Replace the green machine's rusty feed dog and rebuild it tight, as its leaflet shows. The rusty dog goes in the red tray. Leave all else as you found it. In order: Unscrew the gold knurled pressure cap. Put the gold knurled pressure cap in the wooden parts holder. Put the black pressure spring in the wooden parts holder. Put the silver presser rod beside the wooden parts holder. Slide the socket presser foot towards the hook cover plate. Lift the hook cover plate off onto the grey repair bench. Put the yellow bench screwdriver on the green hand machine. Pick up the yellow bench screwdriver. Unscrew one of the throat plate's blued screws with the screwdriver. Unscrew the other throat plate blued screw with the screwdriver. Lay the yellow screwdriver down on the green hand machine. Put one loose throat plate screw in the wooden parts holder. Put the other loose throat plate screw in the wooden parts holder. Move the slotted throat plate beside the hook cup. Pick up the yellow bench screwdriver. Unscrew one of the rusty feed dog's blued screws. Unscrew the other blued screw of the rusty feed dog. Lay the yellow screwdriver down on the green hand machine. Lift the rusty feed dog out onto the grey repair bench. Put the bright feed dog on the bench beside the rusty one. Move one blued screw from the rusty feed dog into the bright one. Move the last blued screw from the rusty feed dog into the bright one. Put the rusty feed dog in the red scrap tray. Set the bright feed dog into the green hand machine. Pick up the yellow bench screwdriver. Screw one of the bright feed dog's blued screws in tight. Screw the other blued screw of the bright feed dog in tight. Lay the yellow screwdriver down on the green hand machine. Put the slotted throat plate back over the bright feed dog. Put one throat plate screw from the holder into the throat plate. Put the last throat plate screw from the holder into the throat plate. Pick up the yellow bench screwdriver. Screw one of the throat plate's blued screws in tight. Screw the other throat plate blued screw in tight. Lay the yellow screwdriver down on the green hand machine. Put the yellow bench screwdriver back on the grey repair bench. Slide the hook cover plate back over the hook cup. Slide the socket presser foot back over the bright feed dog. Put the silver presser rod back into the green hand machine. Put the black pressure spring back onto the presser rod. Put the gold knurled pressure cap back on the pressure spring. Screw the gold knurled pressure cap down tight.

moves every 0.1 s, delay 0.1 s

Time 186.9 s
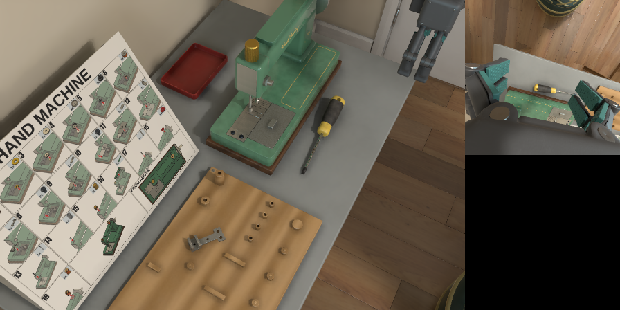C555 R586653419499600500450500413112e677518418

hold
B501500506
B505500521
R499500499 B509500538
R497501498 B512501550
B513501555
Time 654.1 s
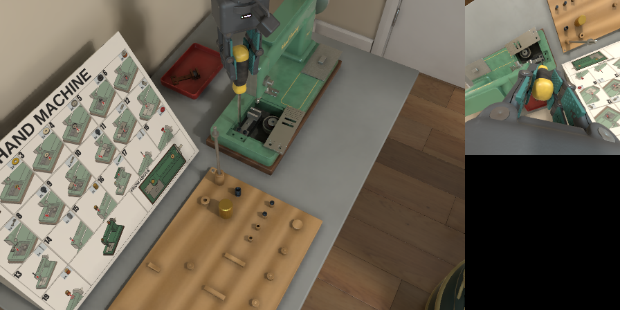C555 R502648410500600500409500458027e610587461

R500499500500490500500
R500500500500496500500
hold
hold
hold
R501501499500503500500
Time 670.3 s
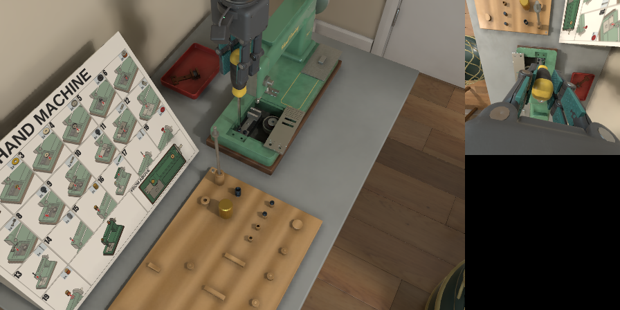C555 R502649410500600500426500567027e611581457

R500498500500494500500
R500496499500497500500
R500494499
R500494499
hold
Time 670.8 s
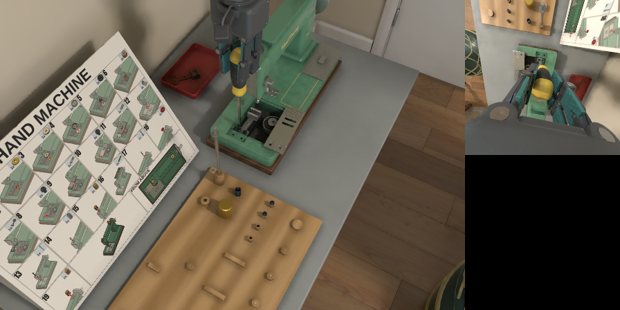C555 R501648410500600500421500562027e611581457

R500499500
hold
hold
R503489499
R508480498500499500500
R525479493500497500500
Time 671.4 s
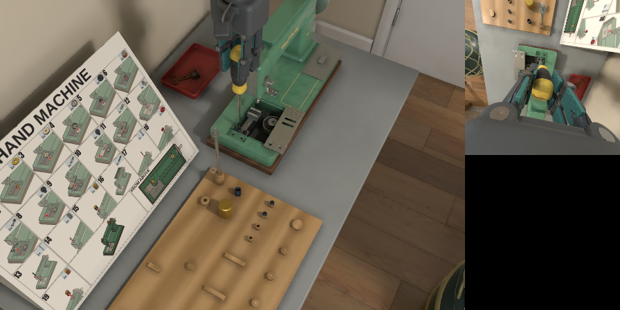C555 R502645410500600500421500562027e613578457

R542485491500495500500
R550491499501495502500
R551495509503495504500
R552499516505496507500
R551502519507497510500
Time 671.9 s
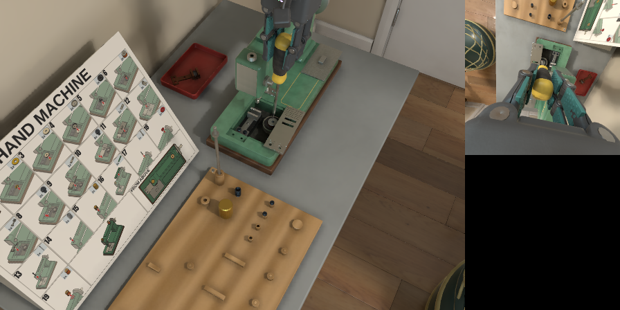C555 R526639410494600504416492554027e632566475

R548509520511498516500
R545517519514498521500
R543521518516498524500
R538523517516499525500e533474502
R522527514515499524500e513470481
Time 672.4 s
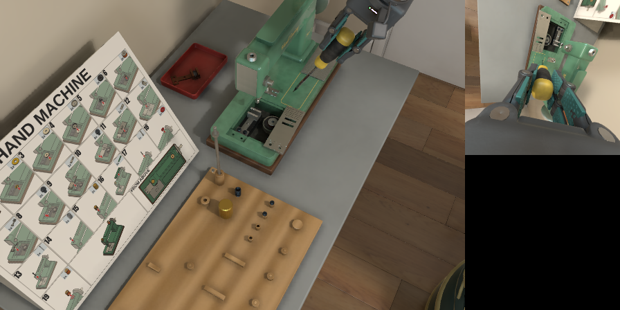C555 R551647421456586527426449544027e656553485

R506532511515500523500e490472462
R497536510515501522500e469486458
R492539509515501523500e452512468
R489542509515500524500
R489545506515500524500
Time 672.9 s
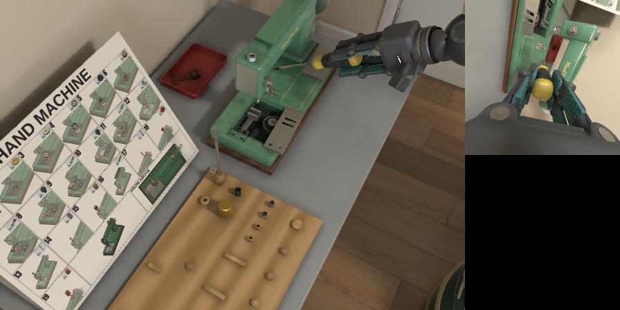C555 R553666427425548546458413523027e638553468

R490546502514501524500
R493541499512501521500e438553461
R495533499510501516500e452543463
R498521499506501510500e471531478
R500512500502501504520
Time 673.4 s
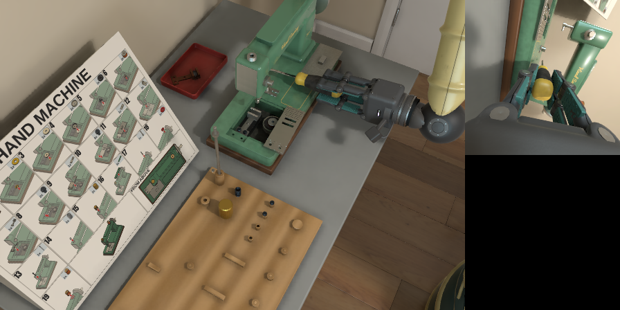C555 R549687428415508552492400503027e611577453

R500506500
hold
hold
hold
hold
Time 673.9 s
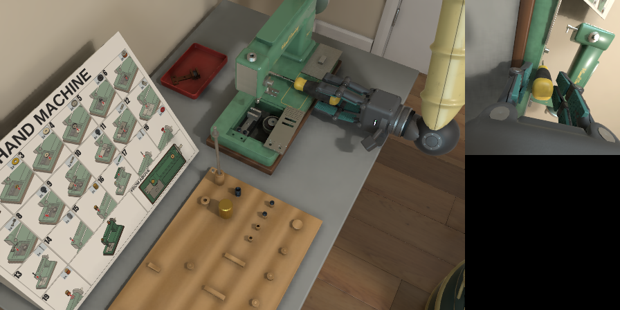C555 R549689428415506552494400502047e609579452

R509499494
R519498487500500500497
R525495479500500499500
R524493472499500497485
R507488462496502492500
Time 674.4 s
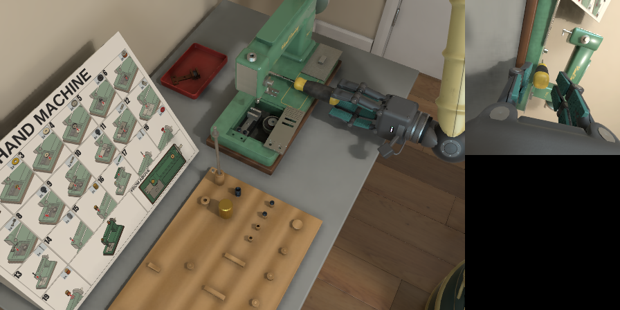C555 R558687419415509552492400503047e609579449

R486484454494504488479
R472490456495510489500
R466502465498516492497
R464510473501520493500
R467512478503520495500e477526460
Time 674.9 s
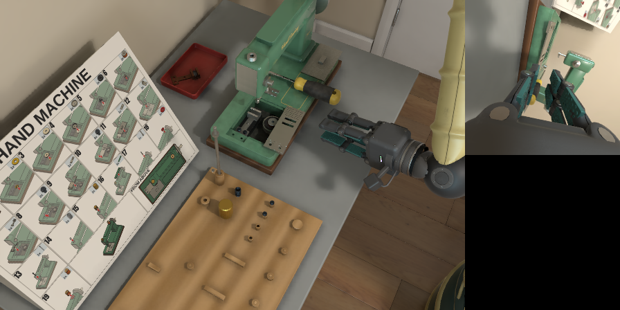C555 R544686399433526570477404513023e603581436

R476509483503515497500e484515459
R484506488502510498500e491503464
R492502495500505499500e497498479
R498500499500501500503
hold
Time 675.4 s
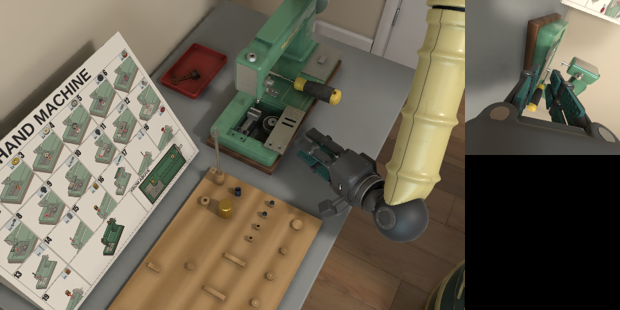C555 R536689393447526581476404515026e598585421

R500499500500500500496
R500499500
hold
hold
hold
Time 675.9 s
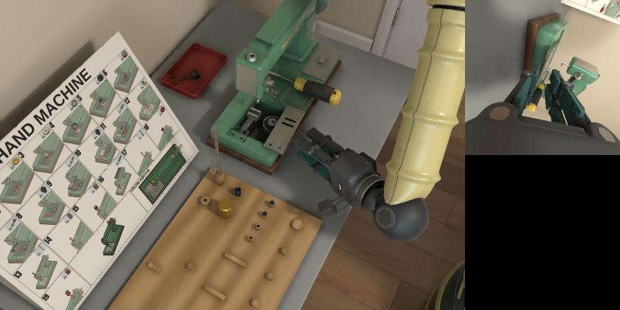C555 R536688394447526581476404515022e598585421

hold
R497504506503500506495e498498485
R494507513506499511493e497498472
R494506511505499510500e497501479
R495503509503500506500
R495502509502500503500
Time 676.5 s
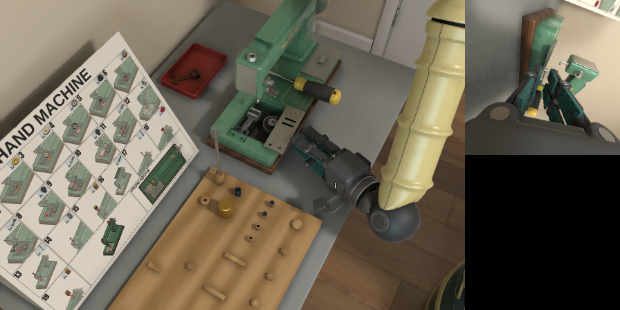C555 R534691398444513582488401508015e597585413

R495502508501500502500
R497501504
R499500501500500501503
hold
R500499500500500500482
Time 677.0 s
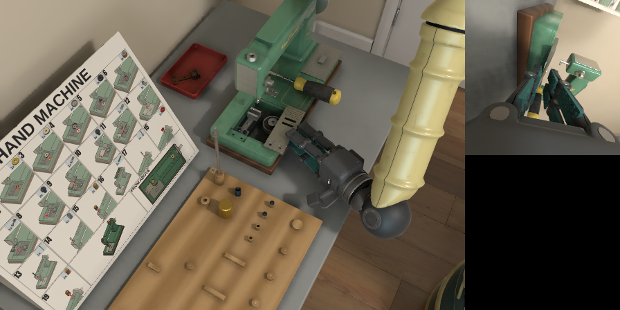C555 R532691401444511582491401507018e596586414

hold
hold
hold
hold
hold
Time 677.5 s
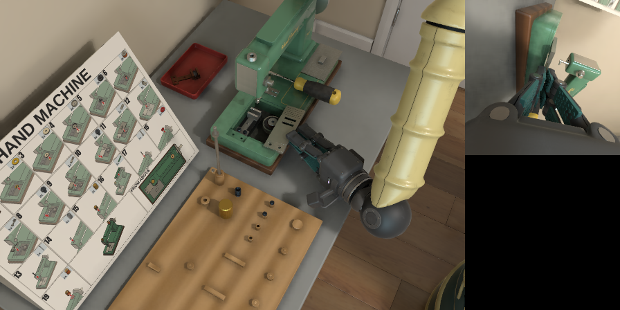C555 R532691401444511582491401507003e596586414

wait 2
R500495499
R499490500
R493490503500501498500
R485493506500502497500
R480496507499502495500
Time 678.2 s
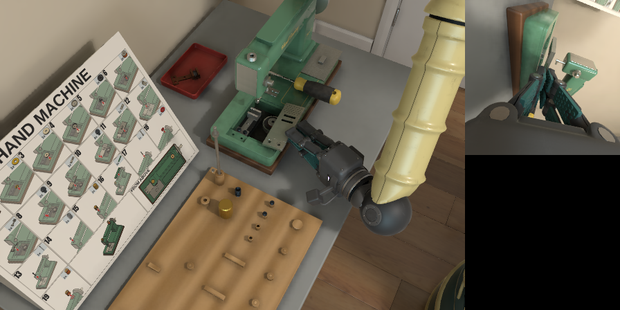C555 R530688402445512583489401507002e597584415

R479497507498502494500
R479497507497502493500
R480497507497501492500
R482496508496500491500
R485496509494500491500
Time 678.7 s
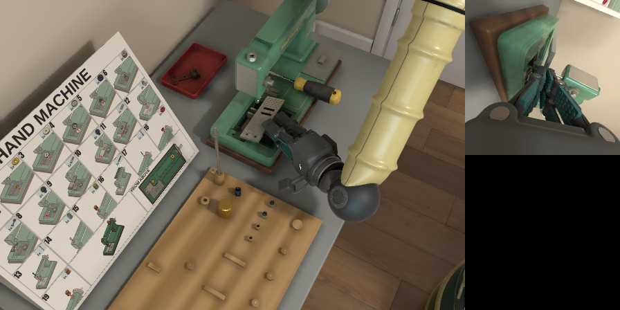C555 R518686406451523584476404512002e598583420

R488498507495500493500
R492500505497500495500
R496500502
hold
hold
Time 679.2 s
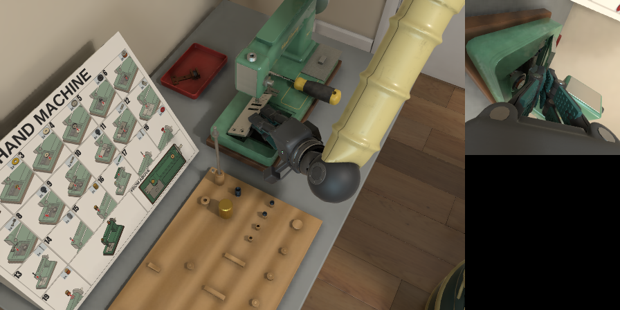C555 R513686409454533582466408518002e599583424

hold
R500500500
R500501500
R500503500
R500504499
R500503499
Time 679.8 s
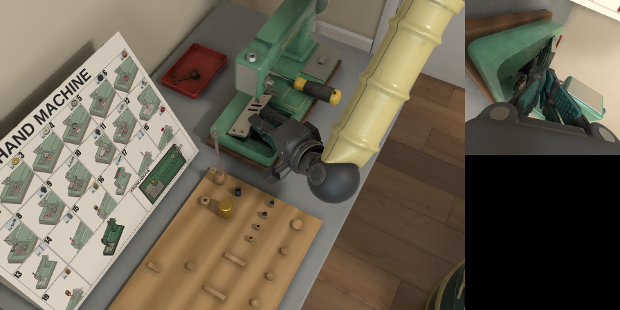C555 R513687409454533582466408518002e599584424

R500503500
R500503500
hold
R500499500
hold
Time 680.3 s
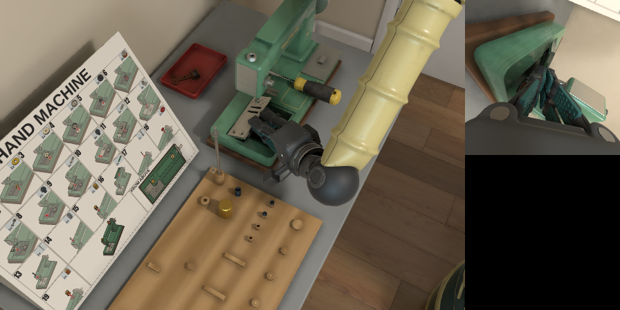C555 R513688409454533582467407518002e598585423

hold
hold
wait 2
R500499499
R499499498
R499500497
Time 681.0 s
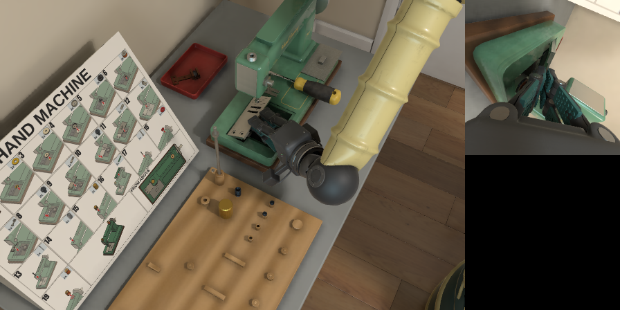C555 R513688409454533583466408518002e598584423

R499500497
R499501497
R498503498
hold
R497502499
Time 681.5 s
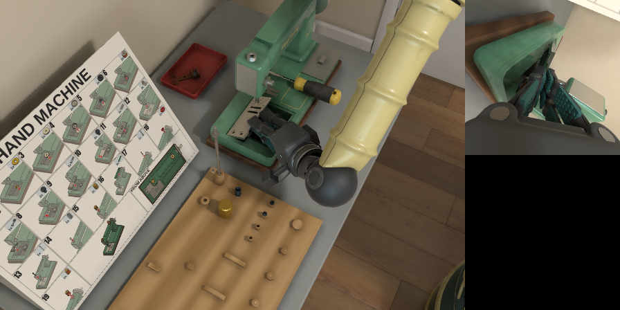C555 R513688409454532583467407518002e598585423

R497502500
R497502500
hold
hold
R498502500498499498500
R499502501497500496500
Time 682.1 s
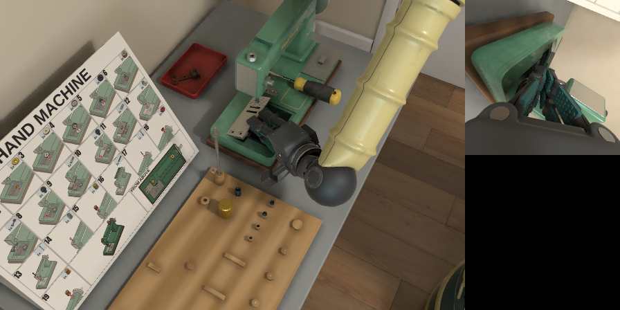C555 R513688409454533583467407518002e598585424

R500502501497500495500
R500503500498499495506
R500504500498499494500
R499504500497500494500
R499503501497500494500
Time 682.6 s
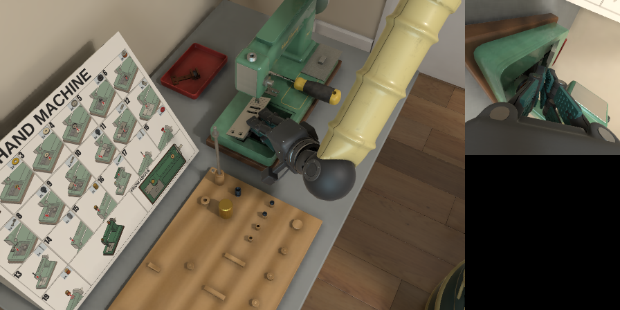C555 R513689409457540581460411523004e599584427

R499503501497500494500
R499503501497500495500
R499504501497500495500
R498504501498500495500
R498503501498500495500
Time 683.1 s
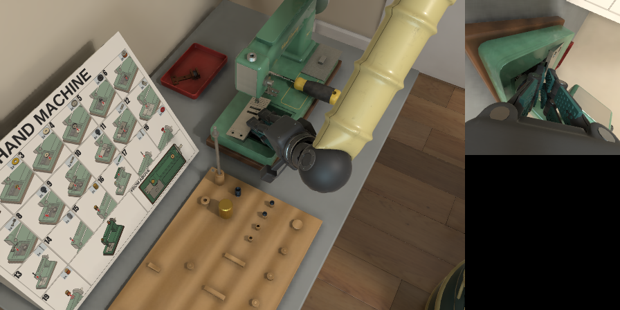C555 R513689409461548578453416527006e599585429

R498503502498500496500
R498503502498500496500
R498503502498500496500
R498503502498500497500
R498502502499500498500
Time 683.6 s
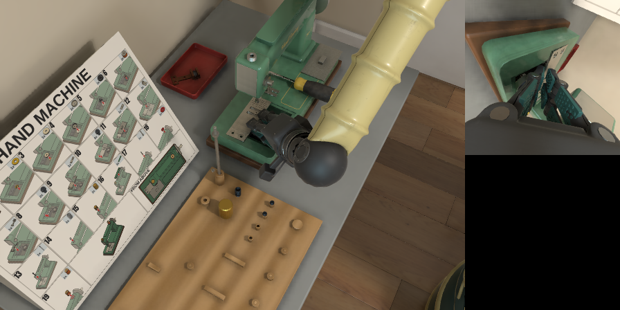C555 R513690409464553576448421531007e600585432

R498502502500500498515
R498502502500500499504
hold
hold
R500501500500500499500
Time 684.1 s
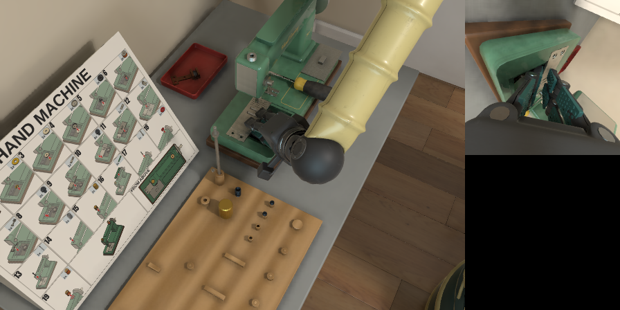C555 R512690409465554576446422531011e600585432

R501499498498501497500
R501498497495501496503
R501498497494502496500
R501497497495502496504
R501494495496501496500
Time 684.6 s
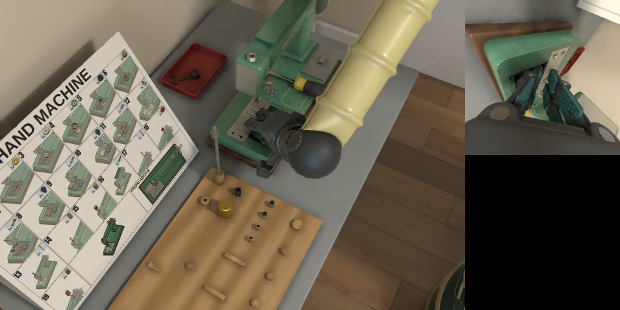C555 R513689408470561573443427538016e601585435

R502491492497501496503
R502488491498500496500
R502489491498500496500
R501493495
R500498498
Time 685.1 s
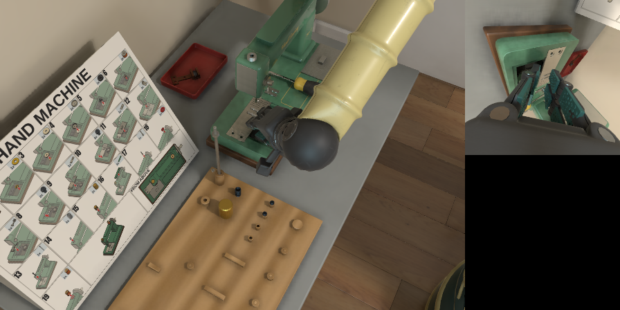C555 R514685404475567570438434542020e601583435

hold
hold
R503497492497489494504
R507494483494477488503
R509490479493472485500
R509491476493470483500
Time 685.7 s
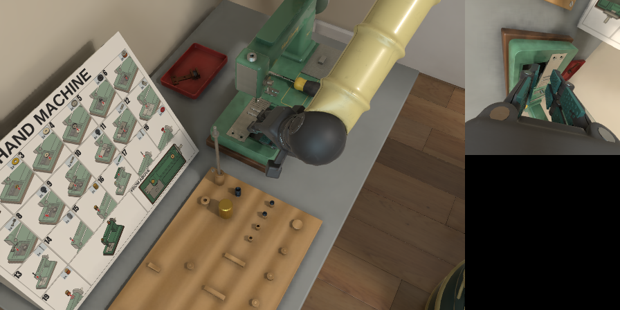C555 R515683399469574560423444530023e605580441

R509492475492469483500
R509492476492469483500
R507494476492469483500
R503497475492468483503
R496502475493468483500
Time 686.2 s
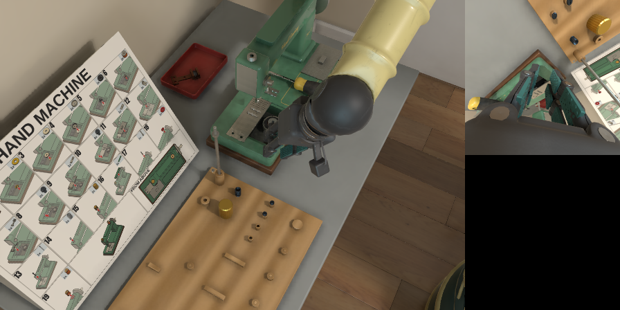C555 R520679385470591530405475482023e609581453

R492507474494467484500
R486512473494467485500
R482515473494468486500
R481517473495467486500
R482517475495469487500
